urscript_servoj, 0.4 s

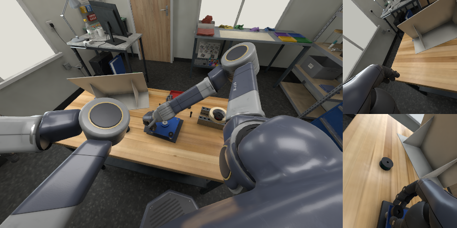R joints 38 99 -127 105 41 -31 77, 490 -126 866, 0 -1 -100, 92 40 0, 21, tips 16 27 124, 24 62 125, 6 64 125, -10 43 56, -22 42 51. L joints -38 96 64 110 -69 -99 -66, 467 275 1120, 0 0 -100, -100 -1 0, 96, tips 15 12 123, 21 -106 124, 4 -106 125, -13 -107 122, -28 -104 102. Torso joints 581. Base. Head -30 50. Camera 101 -38 1438, 56 -32 -76, -50 -87 0
servoj([0.6639, 1.7245, -2.2204, 1.8252, 0.7209, -0.5497, 1.3513]) # right
rq_move(200) # right
set_thumb([0.016, 0.027, 0.124]) # right
set_index([0.024, 0.062, 0.125]) # right
set_middle([0.006, 0.064, 0.125]) # right
set_ring([-0.010, 0.043, 0.056]) # right
set_little([-0.022, 0.042, 0.051]) # right
servoj([-0.6622, 1.6678, 1.1218, 1.9272, -1.2006, -1.7339, -1.1519]) # left
rq_move(0) # left
set_thumb([0.015, 0.012, 0.123]) # left
set_index([0.021, -0.106, 0.124]) # left
set_middle([0.004, -0.106, 0.125]) # left
set_ring([-0.013, -0.107, 0.122]) # left
set_little([-0.028, -0.104, 0.102]) # left
set_torso([0.581])
set_base([0.000, 0.000, 0.0000])
set_head([-0.5183, 0.8664])

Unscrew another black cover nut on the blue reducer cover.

servoj([0.5717, 1.6042, -2.0900, 1.8401, 0.7181, -1.0806, 1.7683]) # right
rq_move(175) # right
set_thumb([0.016, 0.021, 0.124]) # right
set_index([0.025, 0.067, 0.126]) # right
set_middle([0.006, 0.069, 0.125]) # right
set_little([-0.021, 0.041, 0.051]) # right
servoj([-0.6588, 1.6754, 1.1144, 1.9204, -1.2080, -1.7391, -1.1493]) # left
set_torso([0.577])
set_base([0.000, 0.000, -0.0002])
